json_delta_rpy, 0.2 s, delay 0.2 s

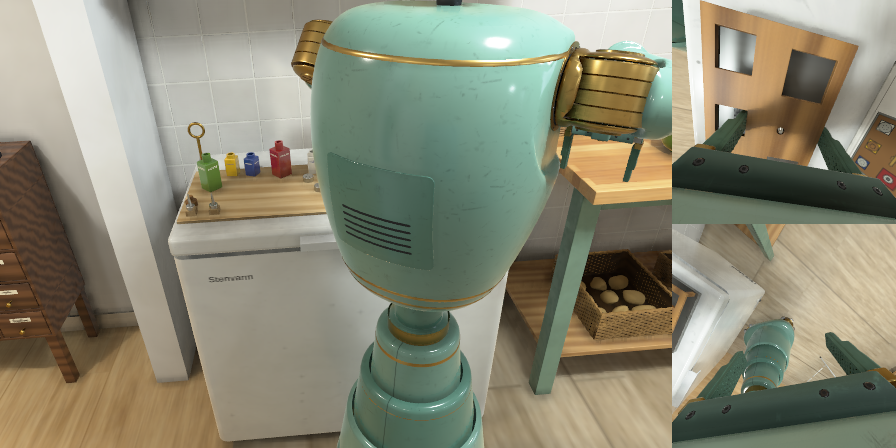R 354 -210 200, 0 0 -100, 0 -100 0, 110. L 471 136 43, 0 1 -100, 77 64 1, 92. Base. Camera -722 -341 673, 68 51 -52, 58 -81 -4

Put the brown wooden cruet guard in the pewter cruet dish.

{"left": {"position": {"x": 0.1, "y": -1.0, "z": -3.0}, "grip": 0.74}}
